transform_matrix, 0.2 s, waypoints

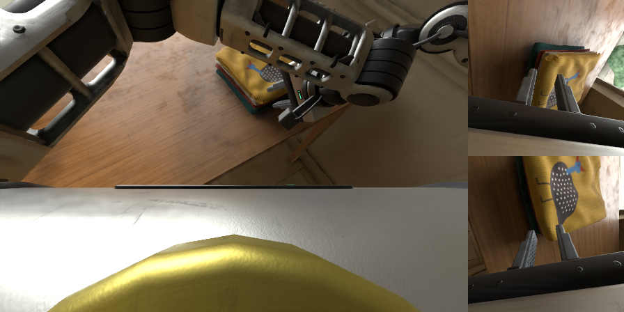R 448 -215 910, 38 54 -75, 64 42 64, 32. L 373 -102 910, 53 35 -78, 65 43 63, 31. Base. Head 0 69. Camera 96 0 1224, 36 0 -93, 0 -100 0
right matrix: -0.663 0.642 0.385 0.448 0.725 0.424 0.542 -0.215 0.185 0.638 -0.747 0.910; gripper: 0.032
left matrix: -0.553 0.646 0.526 0.373 0.833 0.429 0.349 -0.102 -0.001 0.631 -0.776 0.910; gripper: 0.031
base: 0.000 0.000 0.000
head: 0.000 1.201

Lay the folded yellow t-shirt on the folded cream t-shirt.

right matrix: -0.650 0.696 0.305 0.444 0.730 0.461 0.504 -0.217 0.210 0.551 -0.808 0.925; gripper: 0.030
left matrix: -0.553 0.697 0.456 0.370 0.833 0.460 0.307 -0.104 0.004 0.549 -0.836 0.925
